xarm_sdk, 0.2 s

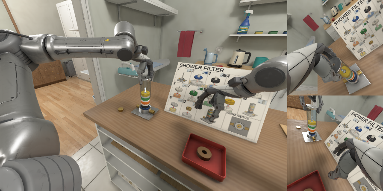R 581 68 1004, -16 20 -97, 76 64 1, 68, tips 12 9 134, 26 92 136, 7 93 136, -11 43 71. L 580 363 1081, 4 1 -100, -100 0 -4, 50, tips 13 -15 134, 26 -82 135, 7 -81 136, -11 -46 60. Head 35 28. Camera 129 55 1281, 72 51 -47, 58 -81 0
right.set_servo_cartesian([580.8, 67.5, 1004.3, 179.7, -14.9, 130.2])
right.set_gripper_position(554)
right.move_thumb(11.7, 8.8, 133.9)
right.move_index(25.7, 92.3, 135.8)
right.move_middle(7.2, 92.9, 135.5)
right.move_ring(-10.6, 43.3, 71.3)
left.set_servo_cartesian([580.4, 363.2, 1080.9, -177.8, 0.5, -90.0])
left.set_gripper_position(412)
left.move_thumb(12.7, -15.0, 134.1)
left.move_index(26.2, -81.8, 135.5)
left.move_middle(6.5, -81.2, 135.6)
left.move_ring(-11.0, -46.3, 59.9)
head.move(35.5, 27.9)

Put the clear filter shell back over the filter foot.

right.set_servo_cartesian([580.5, 67.6, 1004.3, 179.7, -14.9, 130.2])
right.move_thumb(11.5, 9.0, 133.8)
right.move_index(25.7, 92.7, 135.8)
right.move_middle(7.1, 92.2, 135.5)
right.move_ring(-10.6, 43.6, 70.6)
left.set_servo_cartesian([580.0, 363.2, 1073.6, -177.9, 0.4, -90.0])
left.set_gripper_position(292)
left.move_thumb(11.7, -32.0, 132.0)
left.move_index(25.5, -73.9, 134.3)
left.move_middle(6.3, -73.2, 133.9)
left.move_ring(-10.9, -45.4, 60.4)
head.move(35.3, 27.9)
